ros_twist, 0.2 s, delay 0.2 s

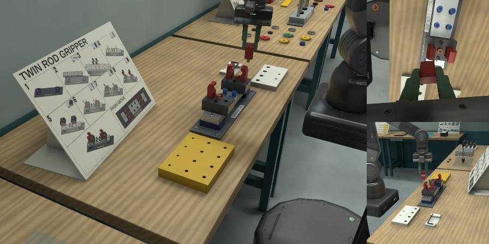R 383 82 200, 0 -1 -100, 97 24 0, 25. Base. Camera 53 1173 616, 39 -75 -53, -88 -47 1

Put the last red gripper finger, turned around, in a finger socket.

twist: {linear: {x: 0.002, y: 0.252, z: -0.028}, angular: {x: -0.02, y: 0.02, z: 1.99}}
gripper: {position: 0.000}
cmd_vel: {linear: {x: 0.000, y: 0.000}, angular: {z: 0.00}}
